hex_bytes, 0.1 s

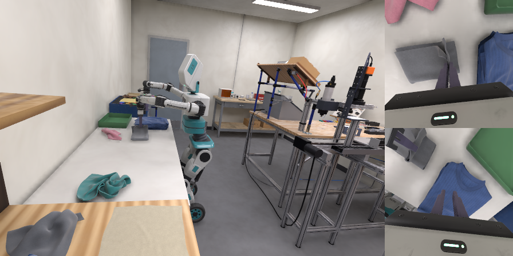R -437 434 1954, 0 100 0, -65 0 76, 24. L -435 546 1743, -2 99 16, -21 -16 96, 5. Base. Camera 1455, 3 29 96, 100 -9 0

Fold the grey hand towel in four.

800800800800800800CFB80483A8478308217DAFFB800800800
